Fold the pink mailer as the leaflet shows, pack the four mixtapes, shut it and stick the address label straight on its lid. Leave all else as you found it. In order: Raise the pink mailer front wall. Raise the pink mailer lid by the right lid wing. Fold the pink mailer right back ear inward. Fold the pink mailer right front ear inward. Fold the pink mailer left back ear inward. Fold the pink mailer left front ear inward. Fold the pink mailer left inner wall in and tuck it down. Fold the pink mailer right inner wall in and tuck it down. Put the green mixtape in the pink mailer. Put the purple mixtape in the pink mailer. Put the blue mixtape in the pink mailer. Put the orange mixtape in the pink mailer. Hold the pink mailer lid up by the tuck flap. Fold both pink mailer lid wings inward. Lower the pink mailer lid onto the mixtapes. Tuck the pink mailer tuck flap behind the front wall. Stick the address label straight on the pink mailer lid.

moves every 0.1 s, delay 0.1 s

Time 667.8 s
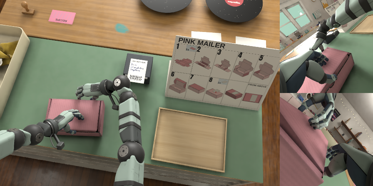C567 R446761353458591499409458500039t513513604i517565606m503565605r489566602e497720284 L443751319534594496461511408046t512490605i518429605m502433605r489428602e386657263

L500508495502500500500m501498500
L500505497501500500500m501496500
Lm500496500r500503500
Lr500503500
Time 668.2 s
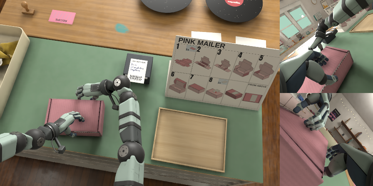C567 R446761353458591499409458500039t513513604i517565606m503565605r489566602e497720284 L443753318535594500461514409049t512492604i518429605m503431605r490428602e386657264

hold
hold
R500497498 L500499497r500503500
R500495499 L500497497
R502490499 L500492498r500503500
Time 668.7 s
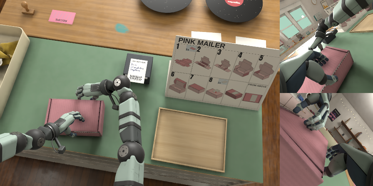C567 R446761353458591499409458500039t513513604i517565606m503565605r489566602e496720284 L443753318535594499461514409051t512492604i518429605m503429605r490429602e386657263

R504485498 L499488499r500499500
R508477498 L498485498
R510473499 L497484498r500498500
R511473498 L496486499
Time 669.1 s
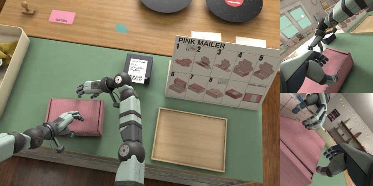C567 R449754354458591499409458500039t513513604i517565606m503565605r489566602e499715284 L442748318535594499461513409051t512492604i518429605m503429605r490429602e385654260

R509477497 L495489500
R505485497 L496493500
R501495497
hold
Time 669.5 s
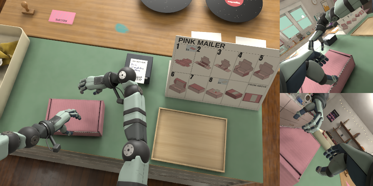C567 R452746354458591499409458500039t513513604i517565606m503565605r489566602e501711284 L441744318535594499461513409051t512492604i518429605m503429605r490429602e383652258

hold
L500500499
hold
R499499496 L501500499
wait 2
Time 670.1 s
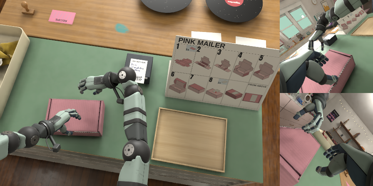C567 R452746353458591499409458500039t513513604i517565606m503565605r489566602e502711284 L441745318535594499461513409051t512492604i518429605m503429605r490429602e384653258

hold
Ri500501500
Rt500495501i501507501m500503500r500496499
Rt500487501i501513501m501511501r501484491
Rt500480500i502519499m501519501r502469472
Rt500481499i502517498m502520500r502473460
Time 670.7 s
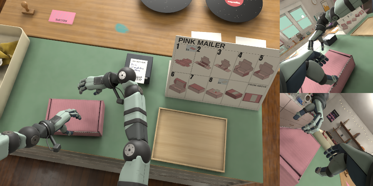C567 R452746353458591499409458500055t513505605i518575607m504572606r490555597e502711284 L441745318535594499461513409051t512492604i518429605m503429605r490429602e384653258

Rt500488498m501514499r502486465
Rr501498480
hold
hold
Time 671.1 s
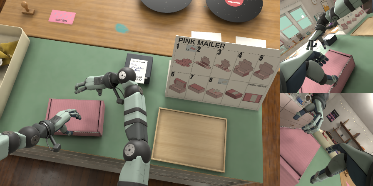C567 R452746353458591499409458500080t513490603i520589604m505589606r492534557e502711284 L441745318535594499461513409051t512492604i518429605m503429605r490429602e384653258

R500498498497503500500t500507501i500497501m500497500 L499499499500501501500t500497500i500503500m500503500r500503500
R501498498494505501500t500511501i500494501m500494500 L498499500t500495500m500501500
R503498498491508502500t500511501i500491501m500491500 L498499501501502501500t501485499i500508500m500504500
R503499498489510502500t500510500i500490500m500489500 L497499502501503501500t500499500i500501500m500500501
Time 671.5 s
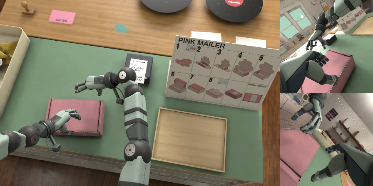C567 R452746353457590496410457507074t513498604i520584606m505585605r492534556e504710284 L441745318534594499460513409045t513489604i518432605m503431605r490431602e384653258

R503497499488511502500t500510500i500490500m500489500 L497498502501503501500t500502500m500501500
R503497500488511503500t500511500i500490500m500489500 L497498502501503501500
R503497500488511503500t500507500i500490500m500489500 L497498502500503501500
R504499501487511503500t500505500i500496500m500495500 L497499502500503501500
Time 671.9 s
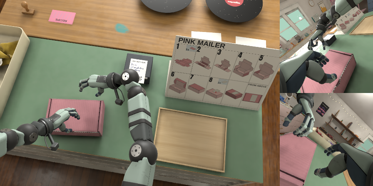C567 R454745354452587488415457529049t513510605i520571606m505572605r492534556e508708282 L439744320532595498456513411043t513488604i518433605m503432605r490432602e382653259

R503498500488511503500i500496500m500495500 L497499502501503501500
R504498500488511503500t500503500m500498500r500500499 L497499502501503501500
R505497500488511503500t501511498i500494499m500494498r500500498 L497499502501502501500
R505497501487511503500t500501500i500499500m500499500r500500499 L497499502501503502500
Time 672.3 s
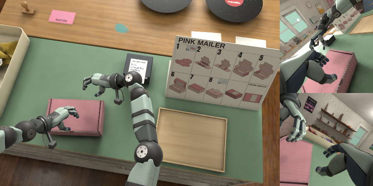C567 R455745355445581480423461550040t513514605i520566606m505566605r492534555e512707281 L438744321530595498452513413044t513489604i518433605m503432605r490432602e381654259

R504497501488510503500t500498500r500500501 L497499502
R504498501488510503500r500500501 L497499501500503501500
R505499500488510504500 L497500501500503501500
R505499501488511504500 L497499502501503501500
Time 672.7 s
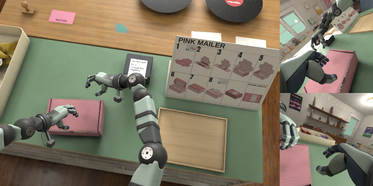C567 R457744356438574474434468568038t513514604i520565606m505565605r492534556e516707280 L437744322528596497448513416044t513489604i518433605m503432605r490432602e381654260

R505499500487511503500 L497499502501503501500
R505498500487511504500 L497499502501503501500
R506498500488510504500 L497499502501503502500
R506499500488510504500 L497498502501503502500
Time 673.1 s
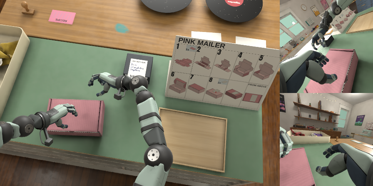C567 R459743356430565472448479582039t513514604i520565606m505565605r492534556e520707278 L436744323526596497444513418044t513489604i518433605m503432605r490432602e380655261

R506499500488511504500 L497498502500503501500
R506499500488511505500 L496499502500503501500
R506499499488510505500 L496499502501503501500
R506499498488510504500 L497499502501503501500
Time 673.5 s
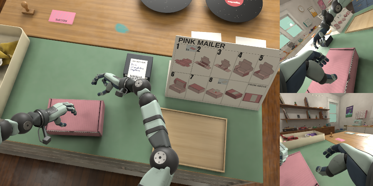C567 R462743357421555473462492592039t513514604i520565606m505565605r492534556e525707276 L435744325524597496440512421044t513489604i518433605m503432605r490432602e380655261

R507499498488510504500 L497499501501503501500
R507499498488510504500 L497499501501503501500
R507500498488511505500e510507495 L497499502501503501500
R507501498488511505500 L496499502500503502500
